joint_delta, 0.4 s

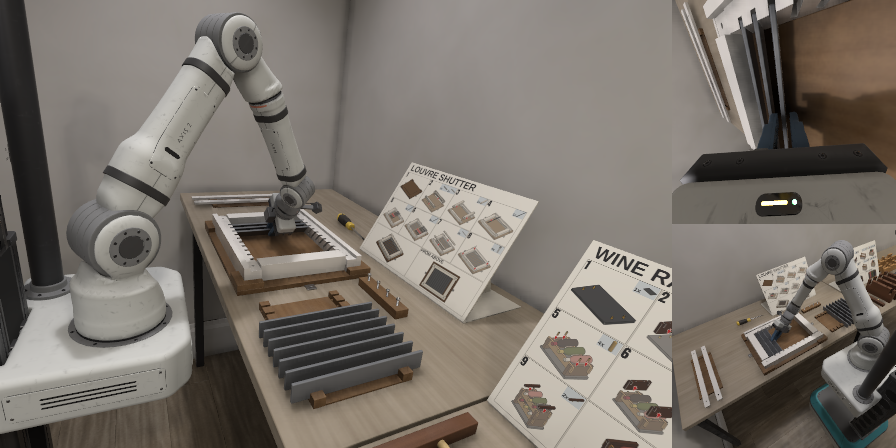R joints -27 29 123 80 42 -46, 431 352 42, -8 70 -71, 3 -71 -71, 16. Torso joints 429. Base. Camera 126 -706 445, 41 85 -32, 91 -41 9

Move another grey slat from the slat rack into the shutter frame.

R544445520411513555500 B500500500
